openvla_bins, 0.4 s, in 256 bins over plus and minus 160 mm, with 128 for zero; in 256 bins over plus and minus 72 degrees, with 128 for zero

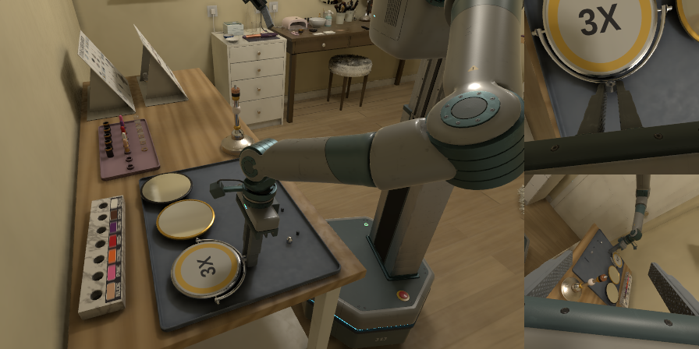R -11 -566 1144, 20 81 -55, -57 -36 -74, 128. L -28 189 759, -12 84 54, -36 -54 76, 17. Base. Camera 614, 0 -81 -58

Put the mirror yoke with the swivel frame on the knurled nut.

128 128 128 128 128 128 255 128 126 126 129 130 125 0 128 128 128
